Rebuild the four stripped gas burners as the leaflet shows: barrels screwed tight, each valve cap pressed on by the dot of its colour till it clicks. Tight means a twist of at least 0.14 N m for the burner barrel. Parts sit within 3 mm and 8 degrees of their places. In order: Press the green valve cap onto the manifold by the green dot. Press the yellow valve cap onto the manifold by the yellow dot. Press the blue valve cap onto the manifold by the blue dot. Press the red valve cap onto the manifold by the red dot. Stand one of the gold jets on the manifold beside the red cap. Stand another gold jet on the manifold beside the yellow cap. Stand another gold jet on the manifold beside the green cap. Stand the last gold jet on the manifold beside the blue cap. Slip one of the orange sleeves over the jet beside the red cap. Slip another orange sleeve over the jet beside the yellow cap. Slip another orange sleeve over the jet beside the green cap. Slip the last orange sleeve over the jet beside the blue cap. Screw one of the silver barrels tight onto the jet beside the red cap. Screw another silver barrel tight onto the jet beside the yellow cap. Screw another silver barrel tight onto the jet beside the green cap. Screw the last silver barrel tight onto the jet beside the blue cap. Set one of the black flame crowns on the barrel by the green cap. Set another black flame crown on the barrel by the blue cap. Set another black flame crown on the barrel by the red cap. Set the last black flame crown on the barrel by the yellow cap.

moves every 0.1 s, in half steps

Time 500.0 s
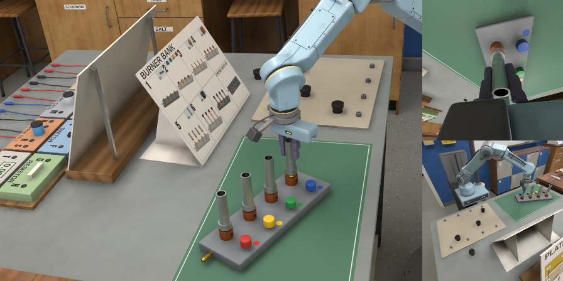C531 R523690539500600500573500432021e584605582

R504502505500538500500e505496493
R505502503501538498500e505496493
R503504502501536498500e508494486
R503504502500522500500e506496487
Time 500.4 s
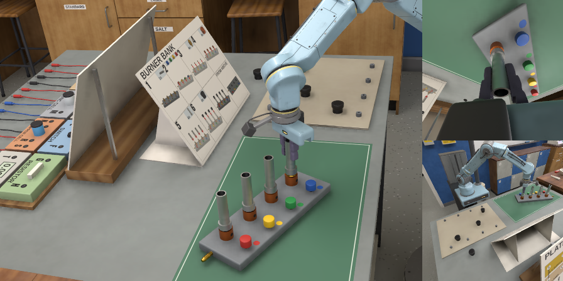C531 R524690539500600500552500415021e585604580

hold
hold
hold
R502502501500500500514
R502502501500500500510
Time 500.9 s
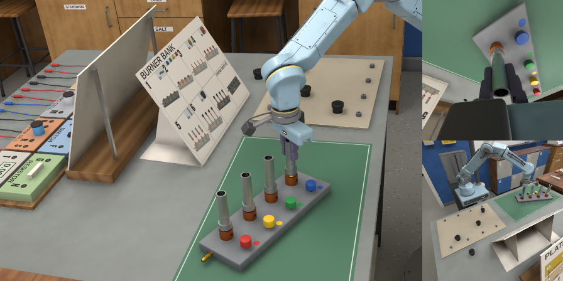C531 R524690539500600500551500414021e586604579

R500502500500498500500
hold
R499500502500494500500
R498500503500488500500
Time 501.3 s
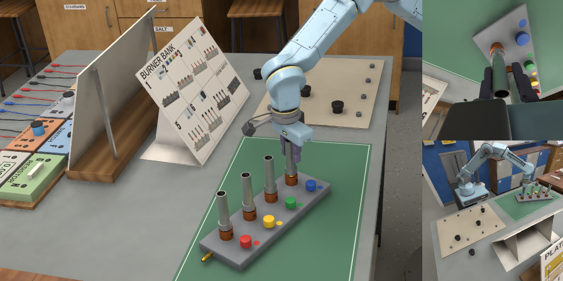C531 R524690539500600500552500415031e586604580

R496498502500478500500
R494498501500468500500
R495500497500462500500
R496500495500460500500
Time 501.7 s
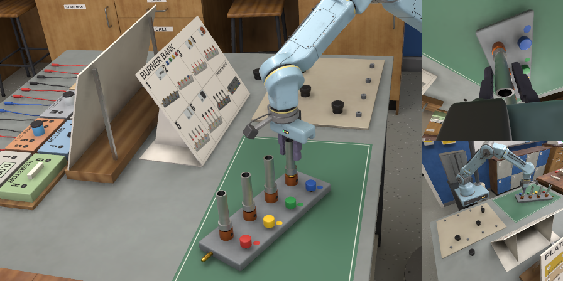C531 R523690540500600500570500428031e584605581

R498500496500460500500
R498500496500462500500
R498500496500462500500
R498500496500462500500
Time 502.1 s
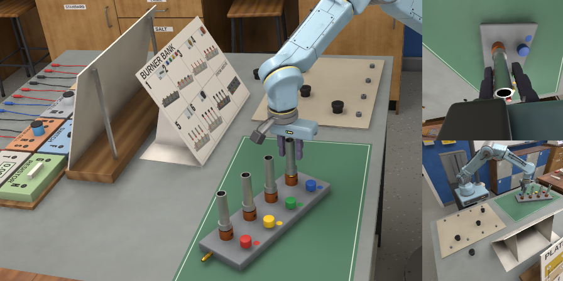C531 R522690539500600500588500452031e583606582

R498500496500462500500
R499500494500462500500e491508509
R499500494500462500500e491508509
R500500497500462500500e493506507
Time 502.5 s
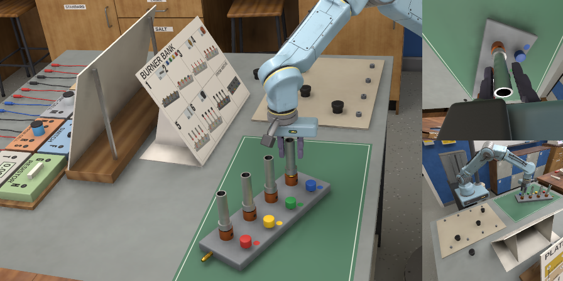C531 R522690538500600500598500480031e582607583

R501500496500462500500
R501500496500460500500
R501500496500460500500
R501500496500462500500
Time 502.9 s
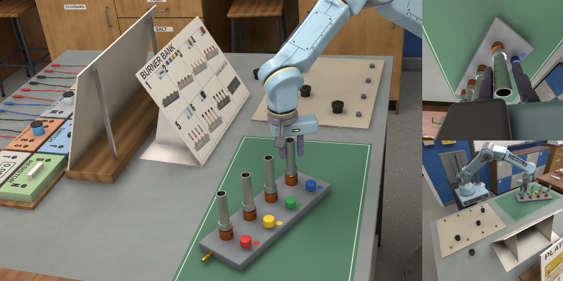C531 R522689537500600500600500506031e581608585

R501500496500462500500
R501500496500462500500
R502500494500462500500
R502500494502462501500
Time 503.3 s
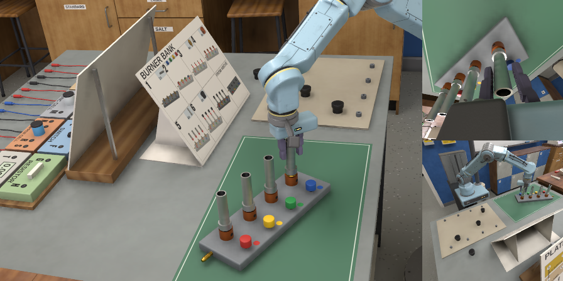C531 R522689536500600500592500538031e580609585

R502500497502462501500
R502500497500460500500e493506510
R502500497500460500500e492508511
R502500497500462500500
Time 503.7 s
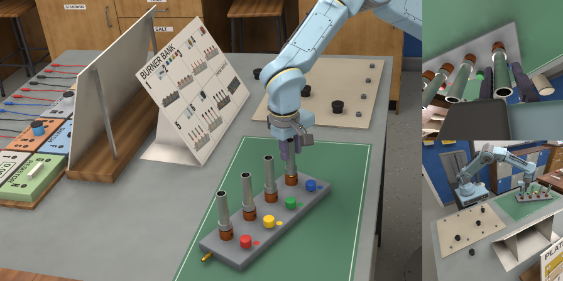C531 R523689535500600500579500561031e579610587

R505500496500462500500
R504500498500462500500
R504502498501462498500
R504500498501462498500
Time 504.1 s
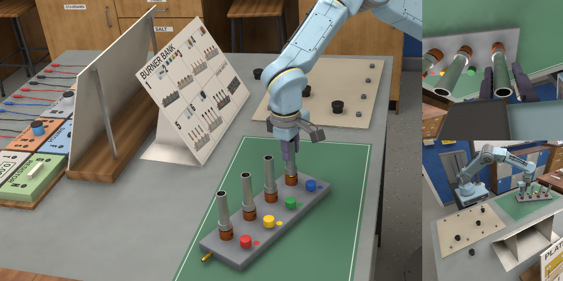C531 R524689534500600500555500584031e579610588

R504500498500462500500
R506500499500460500500
R506500499500460500500
R504500498500462500500
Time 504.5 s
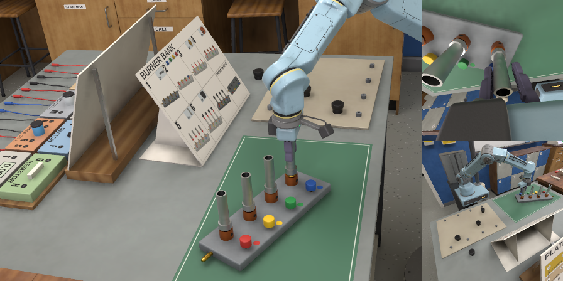C531 R525689534500600500528500596031e578611589

R504500498500462500500
R504500501500462500500e495504514
R506500502500462500500
R504500501500462500500
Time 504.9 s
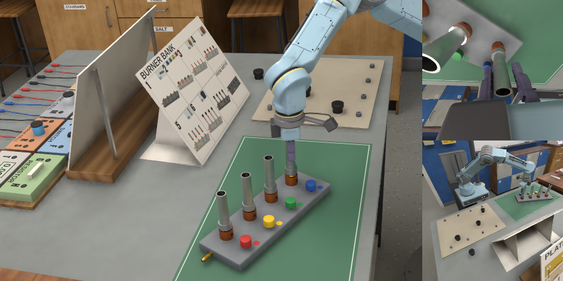C531 R526689534500600500499500600031e577611591

R506500499500462500500
R504500501500462500500
R505500503500462500500
R506500502500460500500
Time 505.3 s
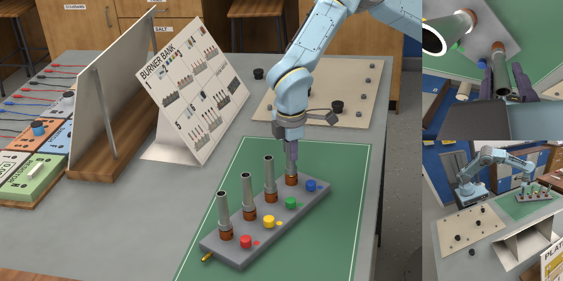C531 R527689534500600500469500595031e577611592

R504500501500460500500
R503500502500462500500
R504502505500462500500e495506514
R504500505500462500500
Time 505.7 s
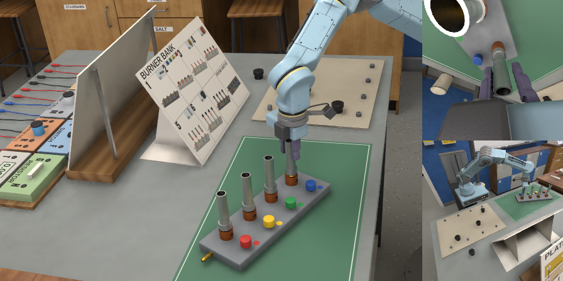C531 R528689535500600500443500582031e577612594

R503500502500462500500
R503498502500462500500
R502500504500462500500
R502500504500462500500
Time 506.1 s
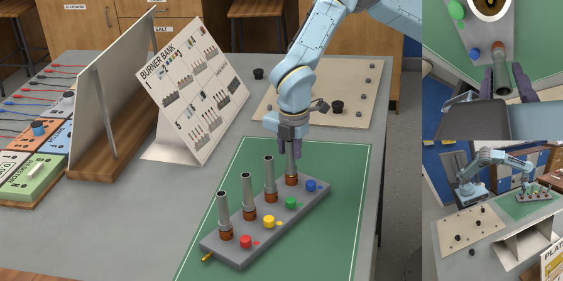C531 R528689535500600500421500562031e576612596

R502500504500460500500
R502500504500460500500
R502500504500462500500
R502500504500462500500e495508514
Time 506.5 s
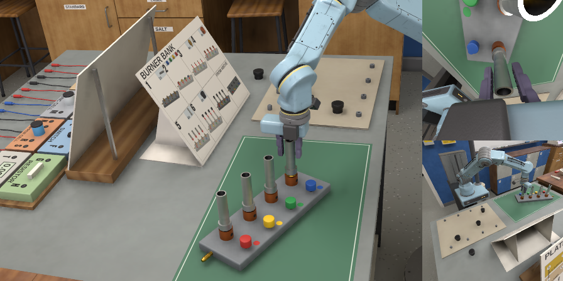C531 R529689536500600500406500535031e576612597

R501500506500462500500
R498500506500462500500
R500500503500462500500
R501502506498462499500
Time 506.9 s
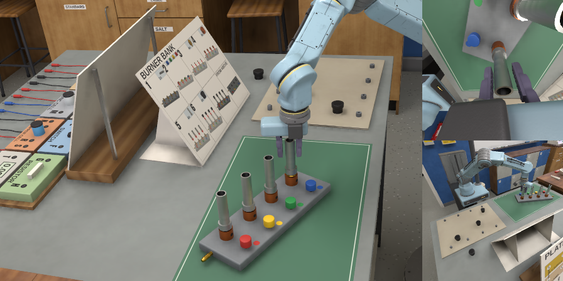C531 R529689537500600500400500507031e575614599

R501500506498462499500
R499500504500462500500
R498500503502460501500
R498500503500460500500
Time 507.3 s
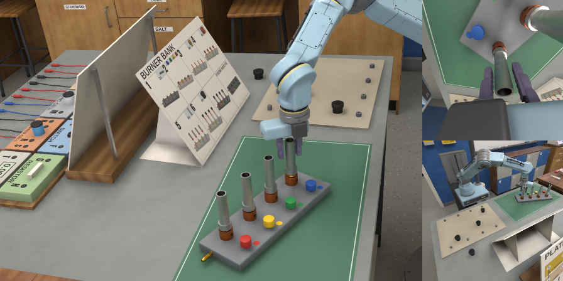C531 R529690538500600500403500477031e575614601

R499500504500462500500
R499500504500462500500e495508511
R498500503500462500500
R495500504500462500500
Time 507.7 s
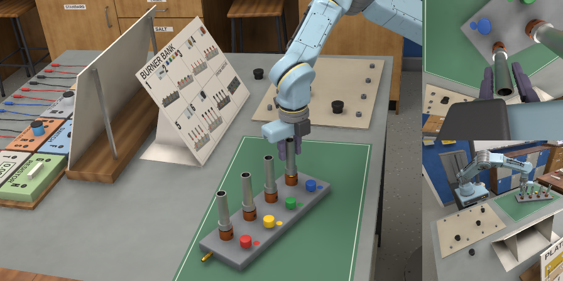C531 R529689539500600500412500452031e574615603

R493500503500462500500
R492500501500462500500
R494500501500470500500
hold
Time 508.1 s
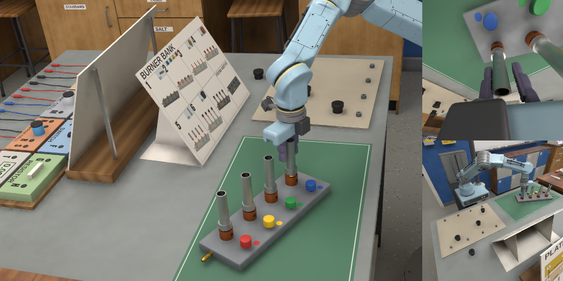C531 R527689539500600500430500428031e574616603

hold
hold
R500500500500500500481
hold
hold
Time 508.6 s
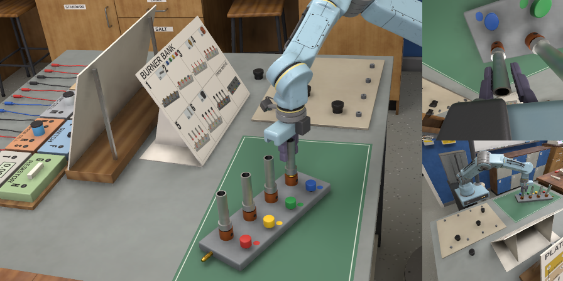C531 R527689539500600500431500427025e574616603

hold
hold
hold
hold
hold
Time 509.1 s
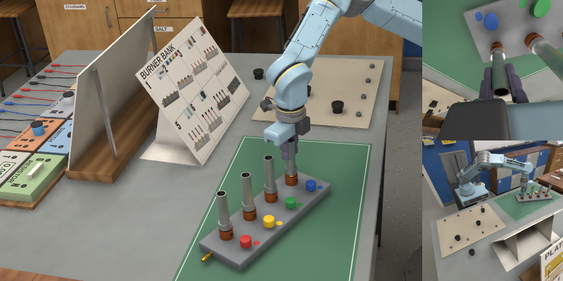C531 R527689539500600500431500427022e574616603

R503500500500516500500
R504500498500532500500
R504500498500538500500
R504500498500540500500e500500500
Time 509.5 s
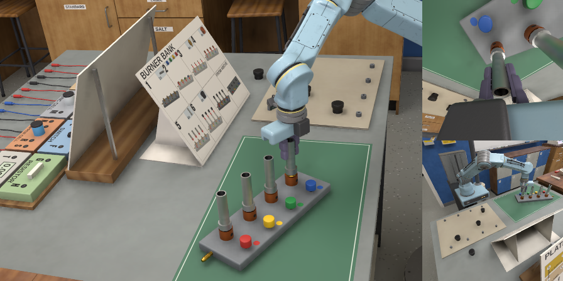C531 R527689539500600500417500444022e574616602

R502500497500540500500
R502500497500538500500
R502500497500538500500
R502500497500538500500
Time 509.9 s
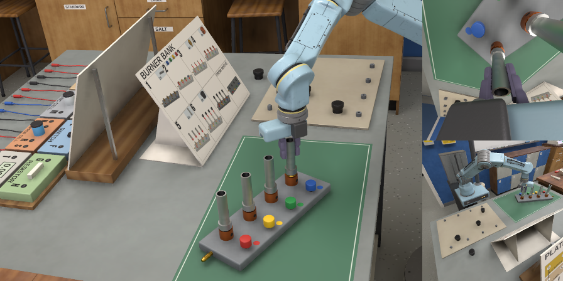C531 R528689538500600500404500471022e574615601

R501500496500538500500
R501500496500538500500
R501500496500540500500
R501500496500540500500
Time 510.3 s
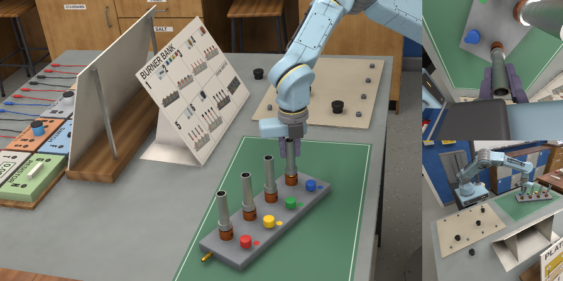C531 R528689538500600500400500497022e575614599

R500500497500538500500e498502499
R500500497500536500500
R500500497500538500500
R500500497500538500500
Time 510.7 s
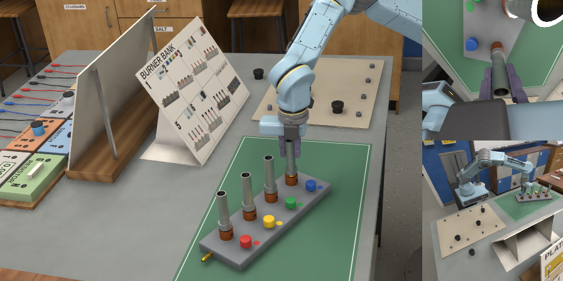C531 R528689537500600500404500529022e575614598

R500500497500538500500
R500500497500538500500
R498500496500538500500
R498500496500538500500
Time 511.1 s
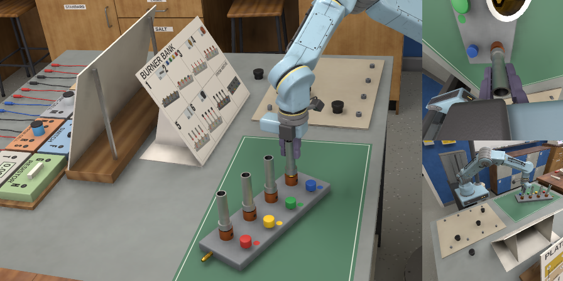C531 R528690536500600500415500552022e576613597

R497502498500540500500
R497502498500538500500
R497502498500538500500e500502497
R497502498500538500500
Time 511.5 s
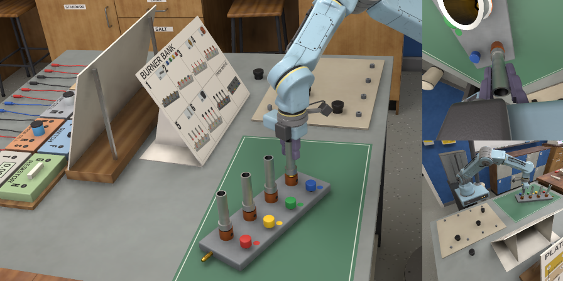C531 R527690535500600500437500578022e576612595

R496502499500538500500
R496500499500538500500
R496502499500538500500
R496502499500538500500
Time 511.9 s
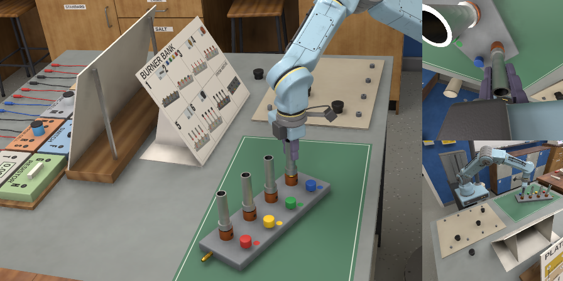C531 R527690535500600500462500592022e577612593

R496502499500538500500
R496502499500538500500
R496500499500538500500e501500498
R496500502500538500500
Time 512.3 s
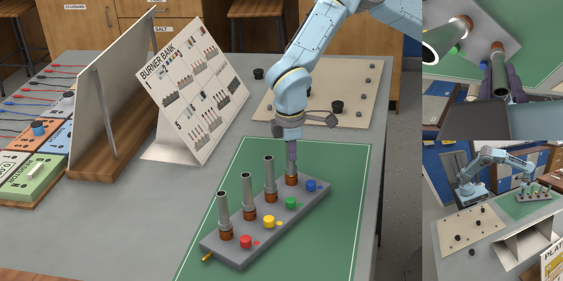C531 R526690534500600500490500600022e577611592

R496500502500538500500
R496500502500538500500
R495500504500538500500
R495500504500538500500
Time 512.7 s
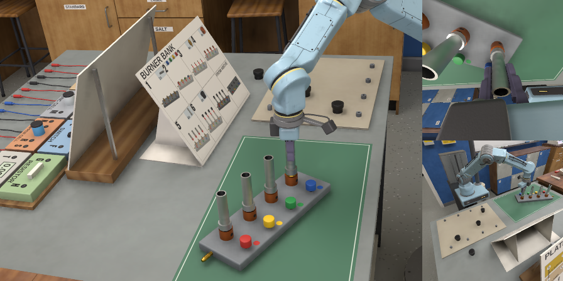C531 R525690534500600500519500598022e578611590

R495500504500538500500
R495502504500538500500
R497500505500538500500e500500500
R495500507500540500500
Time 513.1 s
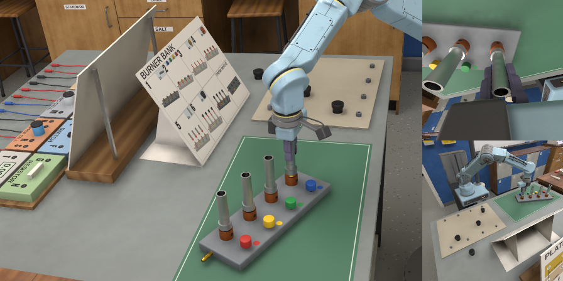C531 R525690534500600500543500590022e578610589

R497500505500540500500
R497500505500538500500
R497502505500538500500
R498502506500538500500
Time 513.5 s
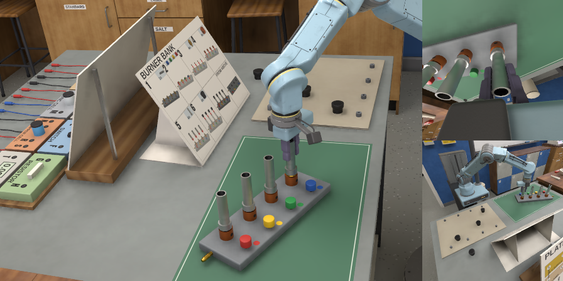C531 R524690535500600500571500571022e579610588

R498502506500538500500
R498500506500538500500
R498500506500538500500
R498500506500538500500e500498500
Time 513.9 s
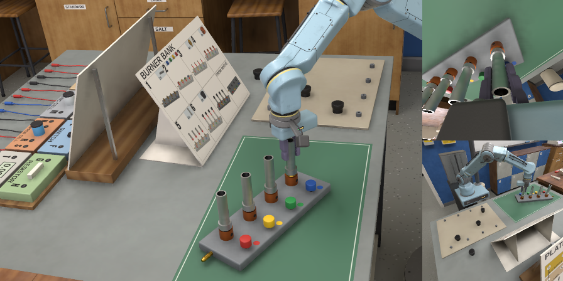C531 R523690535500600500588500547022e580609586

R498500506500538500500
R498500506500538500500
R498500506500538500500
R500500507500538500500
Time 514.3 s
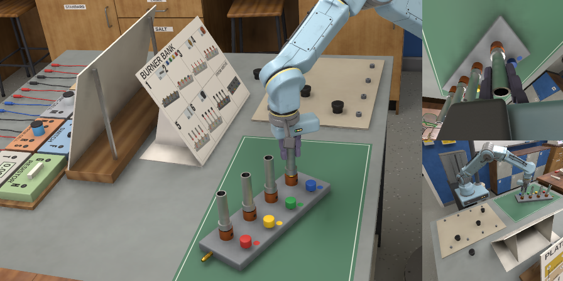C531 R523690536500600500598500520022e580608585

R500500507500536500500
R500502507500538500500
R500500507500538500500
R501500508500538500500
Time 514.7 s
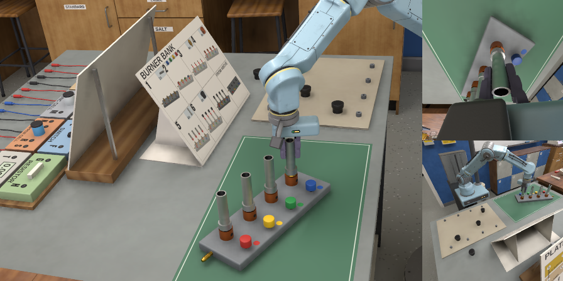C531 R523690537500600500600500491022e582607584

R503500507500538500500e503496500
R503502507500538500500e503498500
R503500507500538500500e505496496
R503500507500538500500e505494496
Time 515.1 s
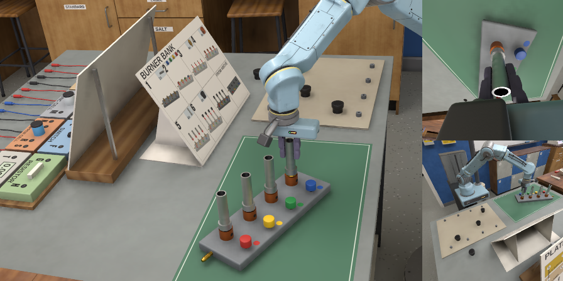C531 R523690538500600500592500462022e583606583

R503500507500536500500
R505500506500536500500
R505500506500538500500
R505500506500538500500
